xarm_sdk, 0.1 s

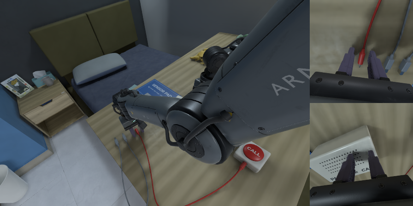R 276 -38 107, 6 19 -98, -94 34 0, 32. L 500 153 15, 1 0 -100, 41 91 0, 32. Base. Camera 147 359 559, 50 -51 -70, -80 -58 -15
right.set_servo_cartesian([276.1, -37.7, 106.9, 179.7, 11.4, -109.8])
right.set_gripper_position(292)
left.set_servo_cartesian([499.8, 153.3, 15.3, -179.9, 0.4, 155.9])
left.set_gripper_position(293)
base.move(0.0, 0.0, 0.0)

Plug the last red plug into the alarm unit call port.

right.set_servo_cartesian([276.2, -37.7, 107.0, 179.8, 11.3, -109.8])
left.set_servo_cartesian([500.3, 153.3, 15.6, -179.9, 0.5, 156.0])
left.set_gripper_position(4)
